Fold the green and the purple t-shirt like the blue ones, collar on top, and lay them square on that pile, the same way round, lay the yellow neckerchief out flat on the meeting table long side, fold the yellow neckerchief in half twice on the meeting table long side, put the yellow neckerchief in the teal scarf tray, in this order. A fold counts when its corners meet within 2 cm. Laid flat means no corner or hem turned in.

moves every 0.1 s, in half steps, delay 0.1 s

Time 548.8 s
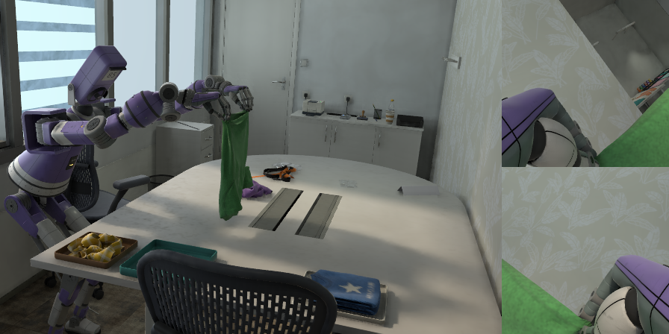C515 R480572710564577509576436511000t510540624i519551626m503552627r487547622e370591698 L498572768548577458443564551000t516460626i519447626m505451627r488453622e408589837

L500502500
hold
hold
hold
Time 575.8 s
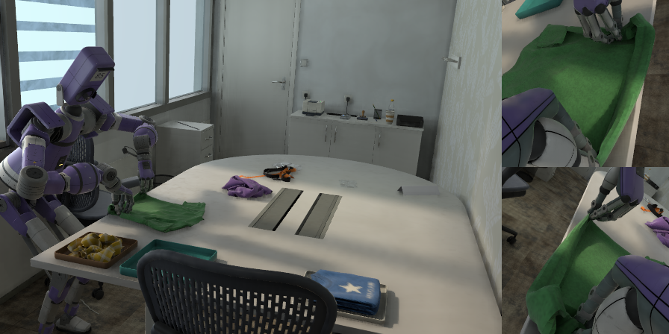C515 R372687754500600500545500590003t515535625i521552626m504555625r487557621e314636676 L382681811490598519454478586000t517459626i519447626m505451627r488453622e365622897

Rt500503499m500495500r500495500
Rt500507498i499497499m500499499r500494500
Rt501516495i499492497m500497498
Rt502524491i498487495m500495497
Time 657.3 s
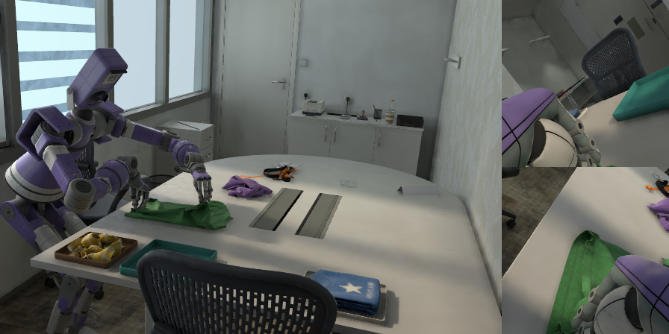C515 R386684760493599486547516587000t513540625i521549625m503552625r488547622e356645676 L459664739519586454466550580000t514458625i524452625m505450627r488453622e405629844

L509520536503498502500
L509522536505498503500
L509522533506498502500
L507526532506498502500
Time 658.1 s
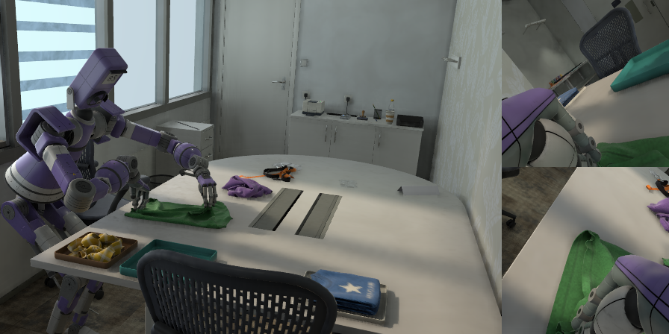C515 R386684760493599486547516587000t513540625i521549625m503552625r488547622e356645676 L463675754517590461462543582000t514458625i524452625m505450627r488453622e401631851

L505532523508496503500e500498503
L505528521e499498504
R500500500 L504522515504498501500e499504502
L501514508e498504499
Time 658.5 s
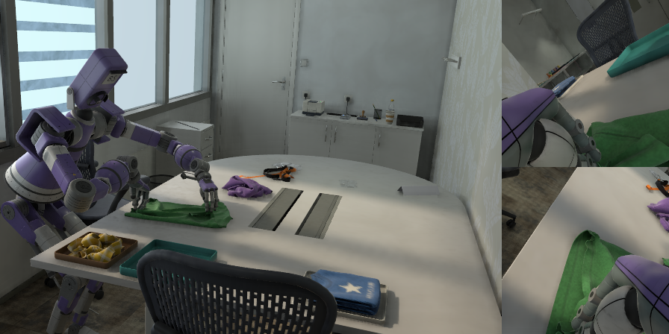C515 R386684760493599486547516587000t513540625i521549625m503552625r488547622e356645676 L464681759517592466460538583000t514458624i524451625m505450627r488453622e401632852

Le501500498
hold
hold
hold
L502502501503500502500t503476490
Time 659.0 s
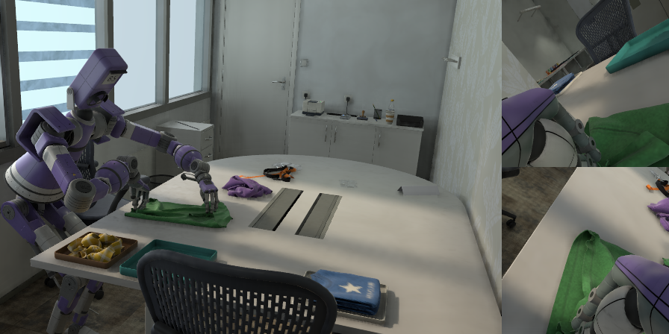C515 R386684760493599486547516587000t513540625i521549625m503552625r488547622e356645676 L464683760516593467460537584000t514458624i524451625m505450627r488453622e401632852

R500502503t504519493i499493497m501498498r499504500 L502502501507500505500t502484493i497506497m500504496r499495500
Rt503500498i500507500m501509500r499514501 L500502503511500505500t501502498i498493500m499492498r499485501
R501502506t502486499i500517501m501516500r500519501 L502502504515500506500t501516500i498483501m499483499r500483500
R501502506t503482500i500519500m500516500r500518500 L502502504516500509500t501520500i499481500m500482499r500483500
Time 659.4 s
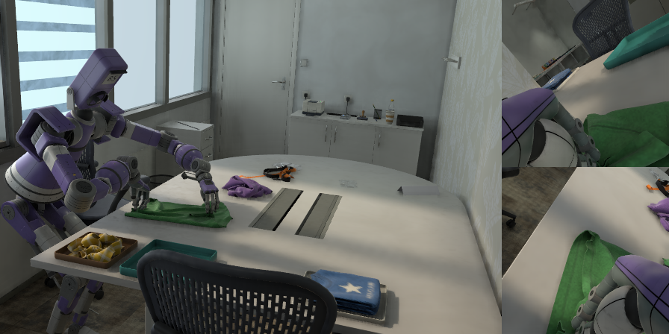C515 R386684761493599486547516587000t513541625i521551626m504554625r487553622e356645676 L464683761514595471459532585000t514457624i523449625m504447626r487447622e402631851

R502504504t501484500i500515499m500510500r501509499 L502504504516500509500t501516501i499485500m500488500r501490499
Rt500493500i500506499m500503500r501504499 L502504504513500506500t500507501i499494500m500496500
R500502503t500499500i500501500 L500502503509500504500t500501500
L500500503506500502500i500501500r500499500
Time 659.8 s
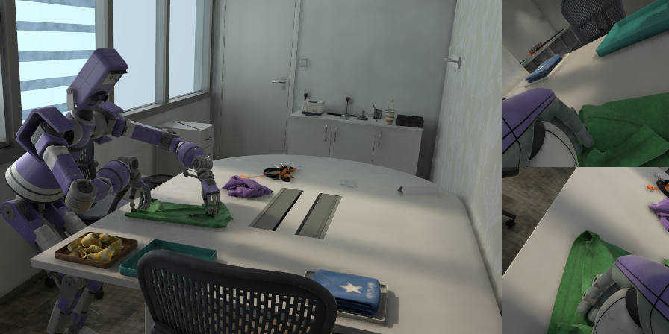C515 R387685762493599486547516587032t515524624i521570625m504570625r488569622e357646677 L465684762509598482457520588032t515477624i521429625m504430625r488431621e404628848

Lt500499500
hold
hold
R500484503499502502500e510488503 L499486502505500503500
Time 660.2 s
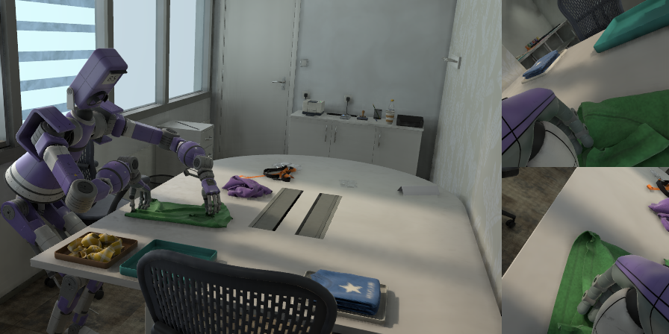C515 R387685762493599486547516587031t515524624i521570625m504569625r488570622e357646677 L465684762508598484457517589031t515476624i521430626m504430625r488430621e405627847

R500468507499504502500e521482508 L498474503509500504500
R500464510499504502500 L498468506509500504500
R501466508499504502500 L498472506509500504500
R501478506 L499480504505500503500
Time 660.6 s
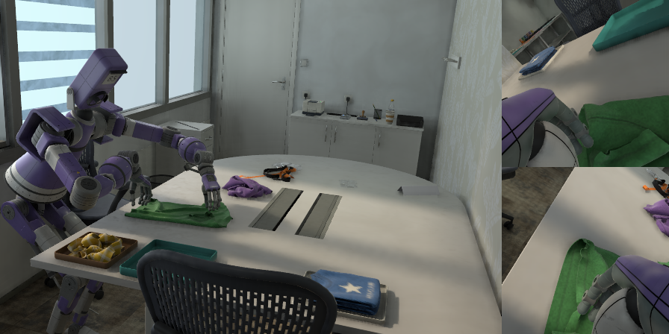C515 R387679763492599485549517586031t515524624i521570625m504569625r488570622e360643679 L464678764505599490457511589031t515476625i521430626m504430625r488430621e406624847

hold
R500500500 L500500500502500501500
hold
hold
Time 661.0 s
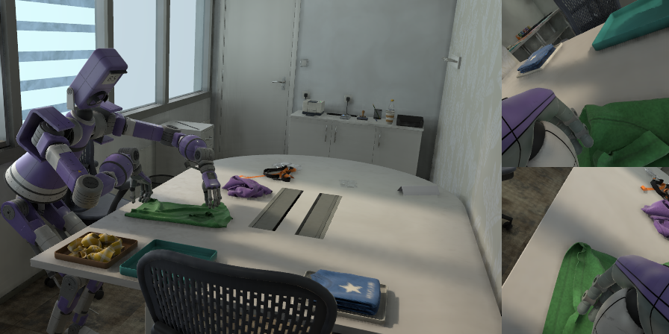C515 R387677764491599485549517585031t515524624i521570625m504569625r488570622e362642679 L464677764504600492457508590031t515476625i521430626m504430625r488430621e407622847

hold
R502492477500504500500t500502500i500498500m500498500r500498500 L487492505502502501500t500498500i500502500m500502500r500502500
R504484449501508498500t500506499i500497500m500499500 L469482512504506501500t500494499i500503499m500502499
R510474426502510497500t500501500i500498500m500499500 L454472516506508502500t500499500i500502500m500502500e489476534
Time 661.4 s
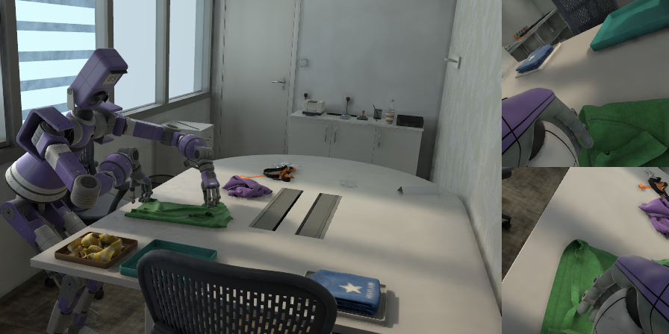C515 R387675760491599486551517584028t515525624i521569625m504568625r488569622e361642678 L462676765503600493458507590028t515475625i521431625m504431625r488431621e406622847

R517468414502514497500 L443468518505510503500e486474537
R521470415504514498500 L437470517507510505500e485476536
R525474422503514500500 L434474514508510503500
R531476432501514498500 L433480511509510504500
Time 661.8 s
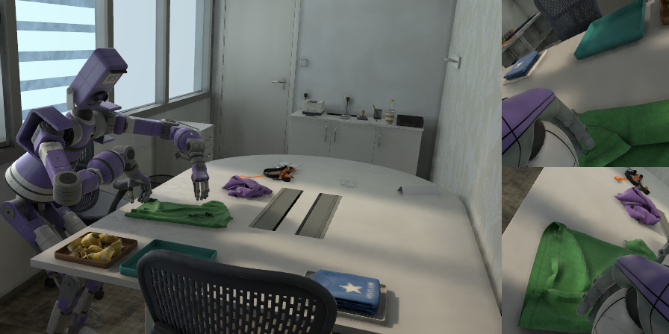C515 R391669742492599489559514579027t515526624i521567625m504568625r488568622e350635664 L449669769501600498464502593026t515474624i521433625m504432625r488432621e404617855

R536478439502514497500 L433484509508510506500
R540482450504514498500 L431488505507510505500
R541488463504514498500 L432492503508510503500
R546490474503514495500 L428498501509510504500
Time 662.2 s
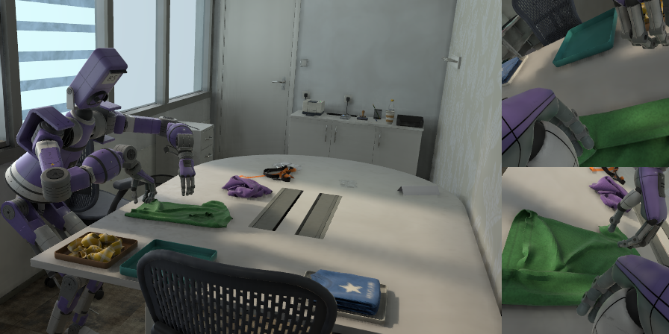C515 R398665731492599492567511574027t515526624i521567625m504568625r488568622e343631658 L436666770500600503470497595026t515474624i521433625m504432625r488432621e401614860

R548494480505514493500 L425500498509510504500e497488508
R556494483505514493500 L424500493508510503500
R566492483506514492500 L422502489508510503500
R576494485506514492500 L424504486510510503500
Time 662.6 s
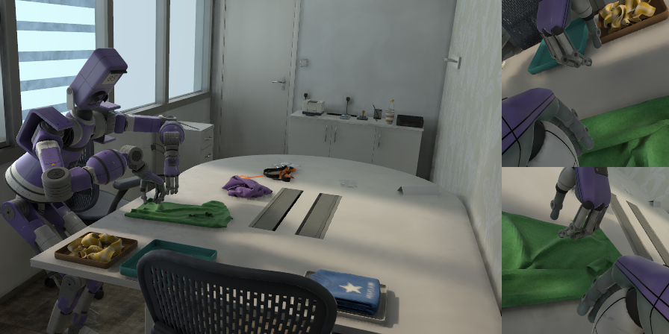C515 R411663726496600497575505565027t515526624i521567625m504568625r488568622e344630658 L417666770498599510478490597026t515474624i521433625m504432625r488432621e400612862

R582498487505514493500e533500519 L423506485510512503500
R589496489505514493500e540498523 L423510477508512503500
R590496490504514491500e541500529 L422512472508510503500
R576498493503512492500 L434512475506508502500
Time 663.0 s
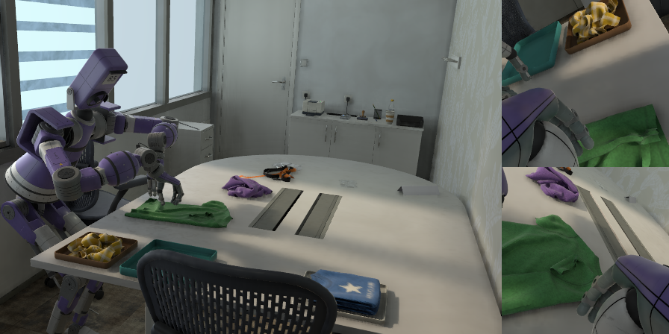C515 R429662723501600501582499557027t515526624i521567625m504568625r488568622e351631663 L400668766498598517487483598026t515474624i521433625m504432625r488432621e403614858

R559500496503508495500 L447510482506506502500
R533500499502504497500 L471506492
L492502497
hold
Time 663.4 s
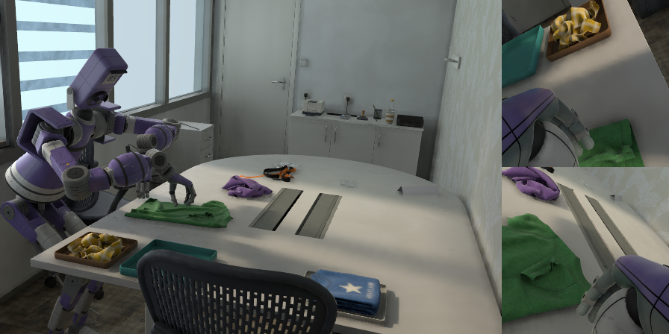C515 R440662722503600503585496553027t515526624i521567625m504568625r488568622e357631668 L391669764498598521490479597026t515474624i521433625m504432625r488432621e406616850

hold
R500500500
B500503500
B500509500
B500516500
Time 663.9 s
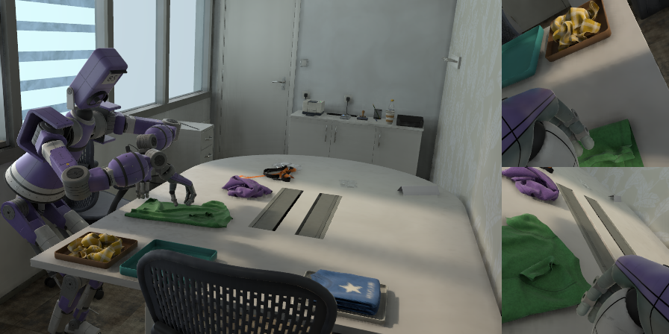C515 R440662722504600503585495553027t515526624i521567625m504568625r488568622e357631668 L391669763498598521490479597026t515474624i521433625m504432625r488432621e406616851

B500521500
B500526499
B500530499
B500533500
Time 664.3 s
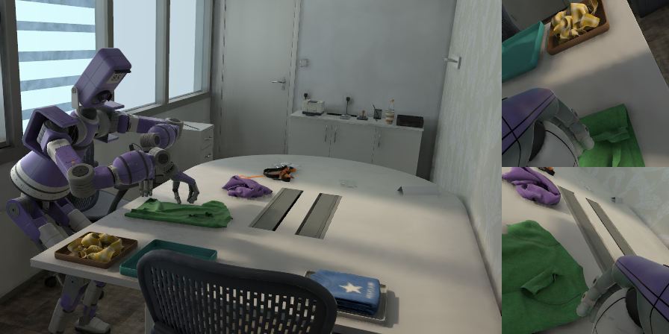C515 R442662730504600503585495553027t515526624i521567625m504568625r488568622e360631676 L393669772498598521490479597026t515474624i521433625m504432625r488432621e409616859

B500534500
B500534499
B500533499
B500532500
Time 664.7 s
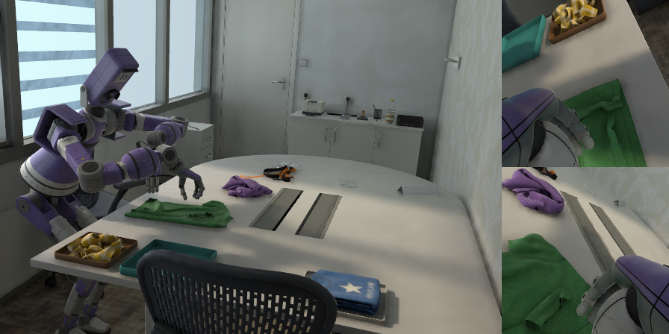C515 R446662743504600503585495553027t515526624i521567625m504568625r488568622e364631690 L397669785498598521490479597026t515474624i521433625m504432625r488432621e413616873

B501529500
B501525500
B500520500
B500514500
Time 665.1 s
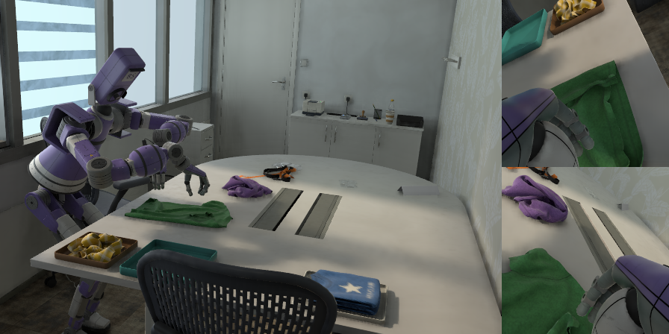C515 R450662757504600503585495553027t515526624i521567625m504568625r488568622e367631703 L401669799498598521491479597026t515474624i521433625m504432625r488432621e417616885

B500508500
hold
hold
hold
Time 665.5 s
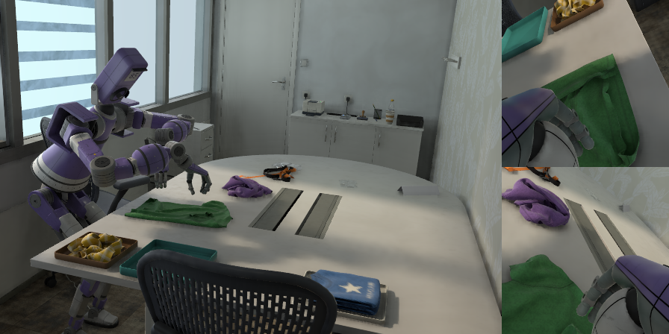C515 R451662761504600503585495553027t515526624i521567625m504568625r488568622e369631707 L403669803498598521491479597026t515474624i521433625m504432625r488432621e418616890

hold
hold
R508506516500498500500 L500504500498502499500
R517512532500494500500 L497508500497502500500
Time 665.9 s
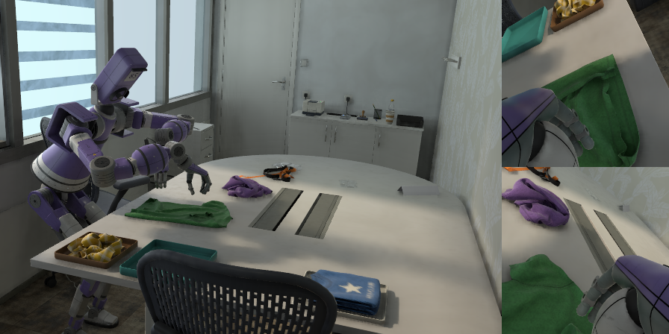C515 R451662761504600503585495553027t515526624i521567625m504568625r488568622e368631707 L402669802498598521490479597026t515474624i521433625m504432625r488432621e418616889

R525518547500492500500 L498512503494504501500
R530522558501490498500 L498516503494506501500
R530524565501490498500 L498516503496506499500
R529526567500490497500 L499514502494506498500
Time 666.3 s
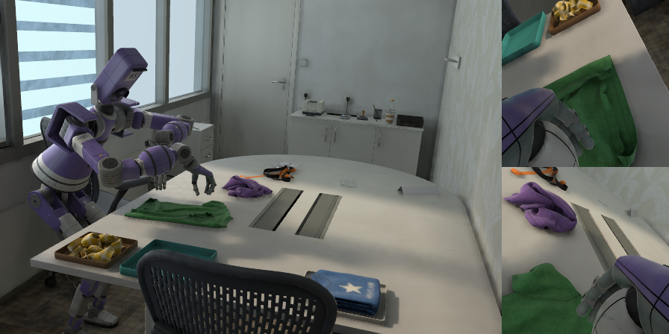C515 R456666771504600504582495557027t515526624i521567625m504568625r488568622e375633714 L402672803498598518494482598026t515474624i521433625m504432625r488432621e417617891

R532524569500490497500 L497516500493506500500
R533520568500490500500 L496516502494506501500
R533520568500490500500 L498516503493506500500
R532522569501490498500 L499516502493506500500
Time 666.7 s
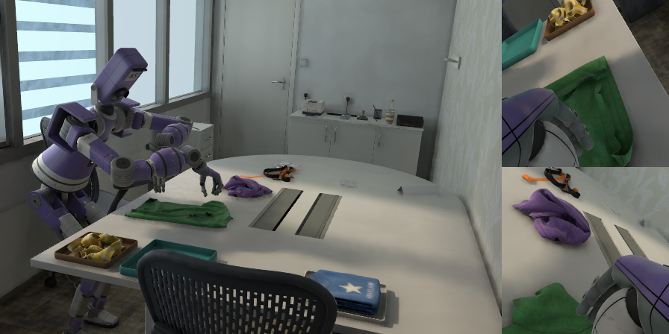C515 R463671785504600504577495563027t515526624i521567625m504568625r488568622e383635726 L402675803499599514498486599026t515474624i521433625m504432625r488432621e415620894

R530524565501490498500 L497514500494506501500
R529522562501490498500e528492561 L499514502496504499500
R525518552500492497500 L498512503496504499500
R519514538500494497500 L498508503496504499500
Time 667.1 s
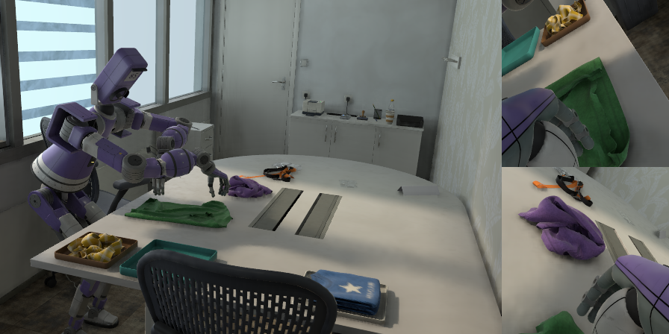C515 R470675798504600505572494569027t515526624i521567625m504568625r488568622e390634740 L401678803500600509502491600026t515474624i521433625m504432625r488432621e413622896

R509508521
L498502499
hold
hold
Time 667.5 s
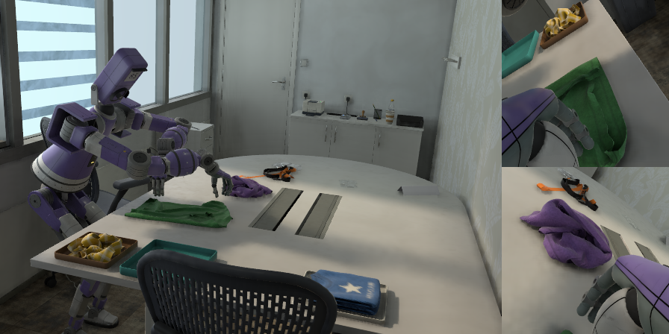C515 R473678805504600505570493571027t515526624i521567625m504568625r488568622e392633746 L401680803501600507504493600026t515474624i521433625m504432625r488432621e412622897

hold
hold
R503508500 L500506500497500500500
R506516502499500502500 L501512498494500501500
R507524505498500503500 L500520500492500501500
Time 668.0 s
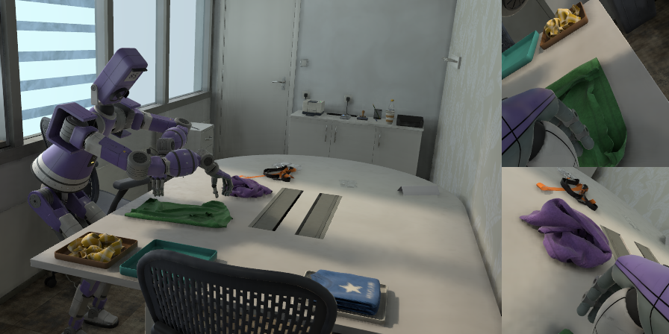C515 R473678805505600505570493571027t515526624i521567625m504568625r488568622e392634747 L401680803500600506504494600026t515474624i521433625m504432625r488432621e412623898

R505528503496500502500 L502524501490500500500
R502532501496500502500 L500526500493500500500
R500530503 L500526500
R500526500 L500524500
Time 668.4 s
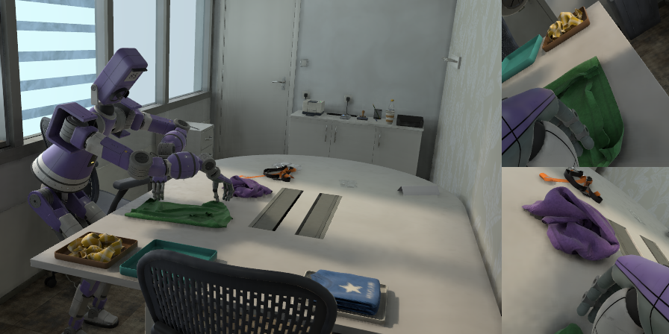C515 R474685806502600502570497572027t515526624i521567625m504568625r488568622e393635751 L401685803500600500504500600026t515474624i521433625m504432625r488432621e409626900

R501520498 L501520498
R500510500 L500510500
Li500499500
hold
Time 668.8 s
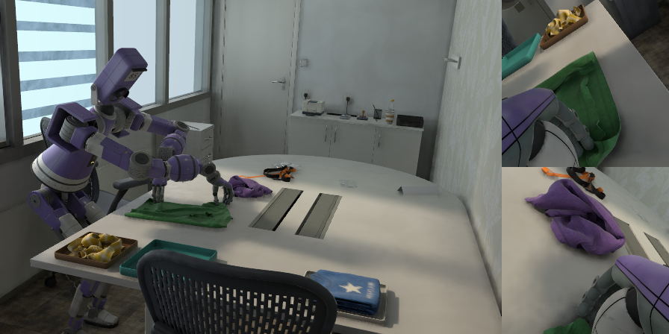C515 R474688806503600502570497572027t515526624i521567625m504568625r488568622e392636752 L401689803500600500504500600026t515474624i521434625m504433625r488432621e409627900

L500504500m500499500
Rt500502500i500497500m500497500r500497500 Lt500497500i500502500m500502500r500502500
Rt500505500i500495500m500495500r500495500 Lt500494500i500504500m500504500r500504500
Ri500495500m500495500r500495500 Lr500504500
Rt500504500i500495500m500495500r500495500 Lt500495500i500504500m500504500r500504500
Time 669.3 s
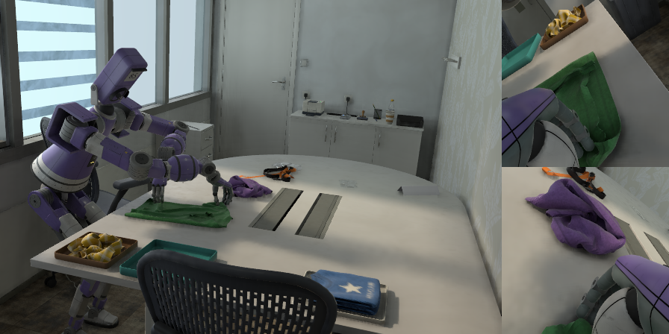C515 R474688806502600502570497572022t515528624i521565625m504565625r488565622e392636752 L401689802500600500504500600021t515471625i521435625m504435625r488434621e409628900

Rt500504500i500495500m500495500r500495500 Lt500495500i500504501m500504501r500504500
Rt500504500i500495500m500495500r500495500 Lt500495500m500504501r500504500
Rt500504500i500495500m500495500r500495500 Lt500495500i500505500m500505500r500504500
Rt500504500i500494500m500495500r500495500 L500506503t500495500i500507500m500506500r500504500
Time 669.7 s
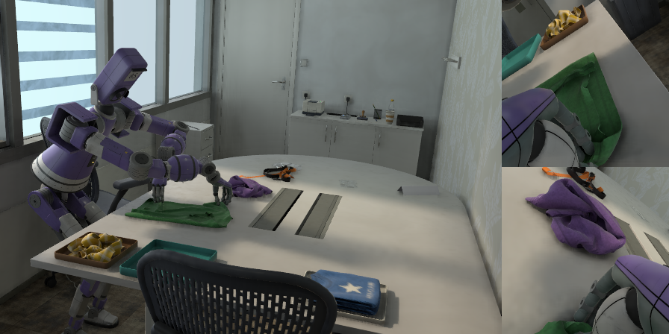C515 R474688806502600502570497572010t515533624i521558626m504558625r488558622e392636752 L401689802500600500504500600009t515465625i521441626m504441626r488440621e409628900

Rt500504500i500494500m500495500r500495500 Lt500494500m500506500r500505500
Rt500505500i500494499m500494500r500495500 Lt500494500i500507500m500506500r500505500
Rt500506500i500493499m500494500r500495500 Lt500493500i500507499m500506500r500505500
Rt501502499m500494499r500495500 Lt500492499i500507498m500506499r500505500
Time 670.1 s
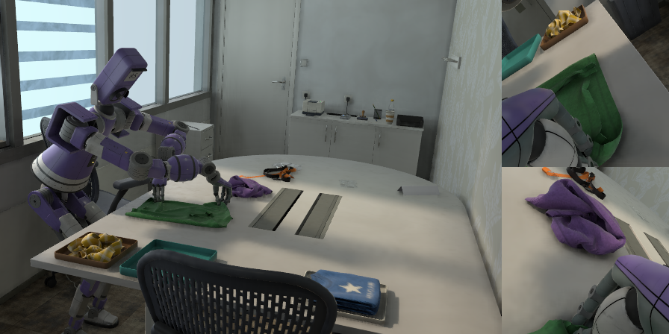C515 R474688806503600502570497572003t514535625i522553626m504553626r488553622e392636752 L401689802500600500504500600000t515461625i521446626m504447626r488445621e409628900

R501506498t501508498m500496498r500496500 Lt501492497m500502499r500507500
Rt502518494i498490496m500494496 Lt502480494i499512496m501506498
Rt503526490i497485494m501492495 Lt503472489i498516493m501507497
Rt503528489i498484493m501491495 Lt503469488i497517493m501507497
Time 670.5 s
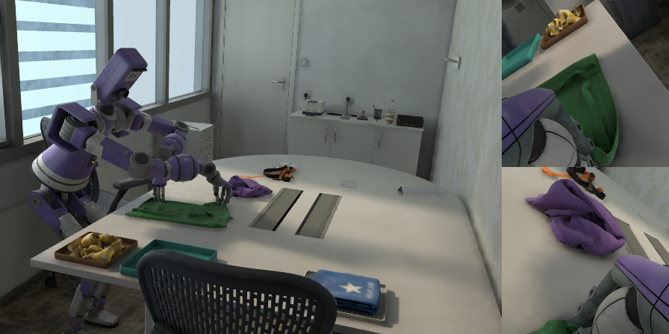C515 R474688806503600502570497572001t515536625i521552626m503552626r488547622e392636753 L401689803500600500504500600000t514460626i522448626m504453625r487453622e409628900

R499498494501500498500 L500502500i497518492
R497486490504502498500 L500496497
R497470483505504496500 L497488493
R496458478506504495500 L498478489i497519492
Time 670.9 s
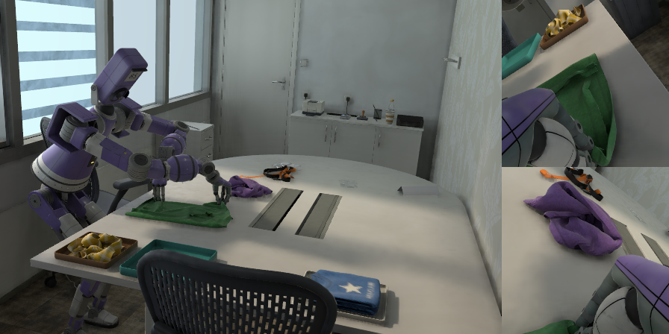C515 R474686804504600504570495571001t513536625i517552626m503552626r488547622e392636750 L401688802500600500504500600000t513457625i522447626m505455624r488453622e409627900

R495454472507504493500 L498476486e513488489
R496458468509504491500 L496480485503500500500m500506497e516488484
R495460462510504490500 L497482483
R493462458510504490500 L495482479503500500500
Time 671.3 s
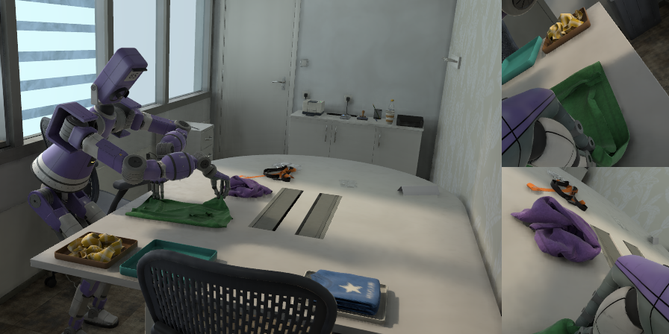C515 R473678799509599508572488568001t513536625i517552626m503552626r488547622e389636740 L400684800500600501504499600000t514457625i523448626m505455624r488453622e411626897

R492464455511504488500 L496484478504502501500
R494466454513504489500e475502448 L496486475504502501500
R494472454511504491500 L496488475506502499500
R495476452510506490500 L496488475
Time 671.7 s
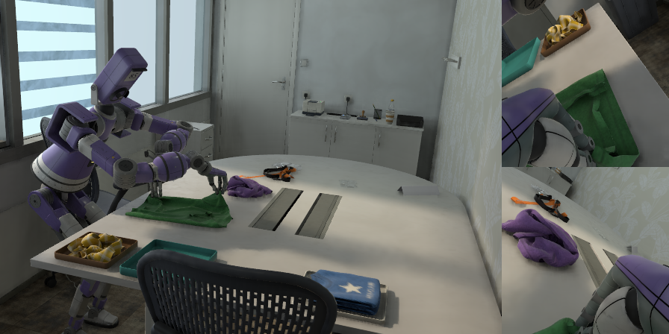C515 R472668788519597517573475564001t513537625i517552626m503552626r488547622e383638729 L399680794500600504505496600000t514457625i523448626m505455624r488453622e415625891

R492486453510506490500 L494492474504500501500
R490496451509504491500 L494496474504500501500
R492506453506504492500 L495502472506502499500
R491518454505506493500 L495508472
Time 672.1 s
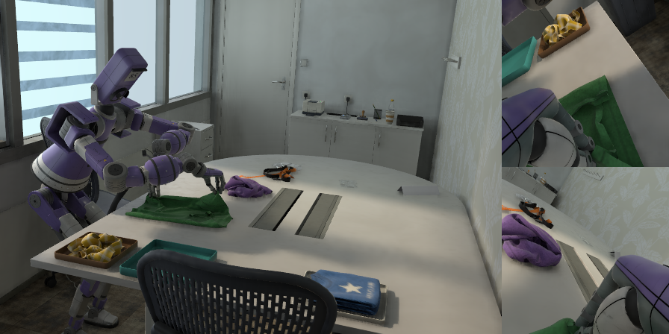C515 R470666778527594522573465559001t513537625i517552626m503552626r488547622e376640720 L398679789500600508506492600000t514457625i523448626m505455624r488453622e419625882

R489526453505506496500 L495512472503502500500
R489528453505506496500 L495514472506502499500
R489532453502506497500 L494514474
R488534458501506498500 L493512475503500500500
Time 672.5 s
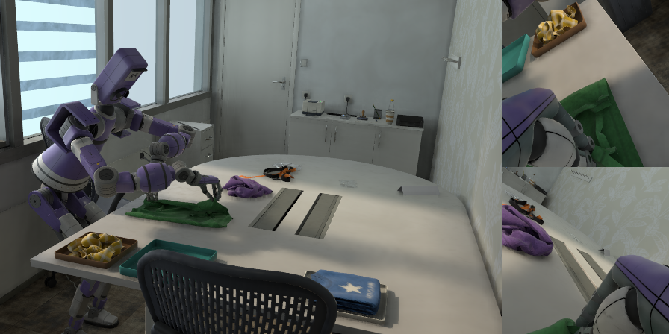C515 R468671768532592524574461555001t513537625i517552626m503552626r488547622e369643715 L397681783501599512507488599000t514457625i523448626m505455624r488453622e421627874

R489534460499506502500 L493512478504500501500
R492534460498504503500 L495512479506500499500
R494530467498504503500 L496512482e504498473
R494526474 L498508486503500500500e502498480
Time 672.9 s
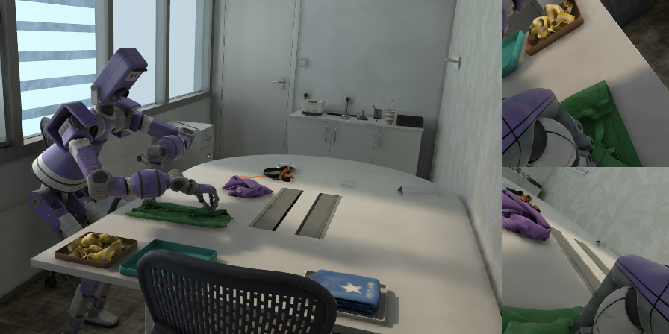C515 R466678760532592522576461552001t513537625i517552626m503552626r488547622e364646712 L396683779501599514507485599000t514457625i523448626m505455624r488453622e422629866

R496516485499502502500 L499504492e501500488
R499508494
R500502500
hold
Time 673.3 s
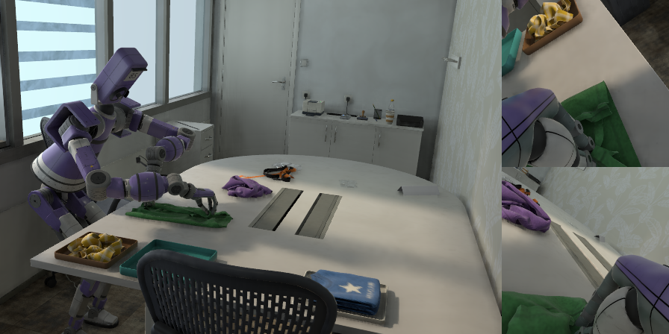C515 R465682756531593521577463551001t513537625i517552626m503552626r488547622e362646711 L395685777501599516507484598000t514457625i523448626m505455624r488453622e422629863

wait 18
R500500497498500503500t505526490 Lt504473489i496518492m500504498r500499500
R500502497495500507500t504517493i503491496m501497497r499505500 L501500498t503483494i497510496m500498500r499494501
R500502497493500510500t503500498i503504499m501508499r500511500 L500500497t501504499i498494500m499487502r500489500
R501500496491500513500t502488500i503514500m501513499r500518500 L500500497t501515499i499484500m499478501r499480500
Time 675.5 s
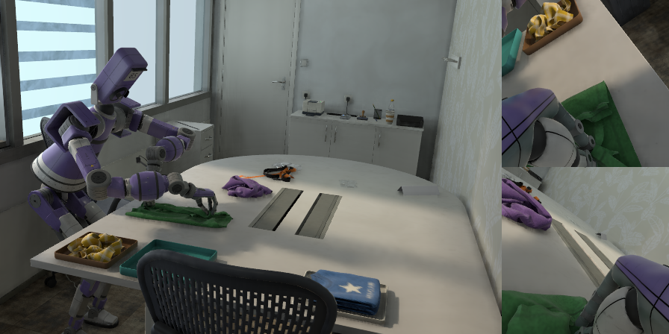C515 R465682756529594519578465552001t513537625i518553626m503553626r488548622e363645711 L395685777501599516507484598000t514456625i524447626m504454624r487451622e422629863

R501500496490500515500t501485500i502517499m500515499 L500502497t502520499i499484499m500482502r500484500
R501502496490500515500m500510500r500510500 L500502497t500517500i499488499m500487500r501490500
R500500497491500513500t500496500i501505500r500506500 L500500497t500508500i499496499r501495500
R498498499494500508500 L500500497r500498500
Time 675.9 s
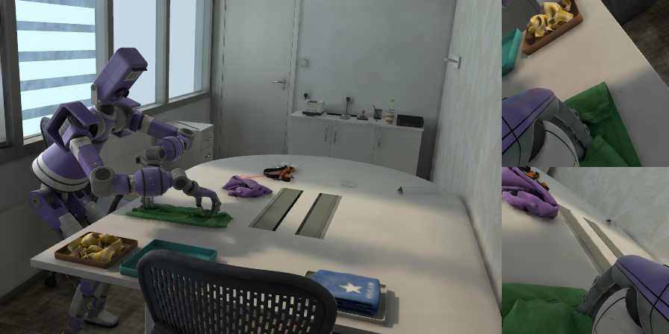C515 R465682755520597513581476554027t515526624i521567625m504567625r488565622e367642712 L395685776501599516507484599023t515471624i522432626m504434626r487433622e422629863

R500500497497500505500 Li500501500
hold
R500500500
hold
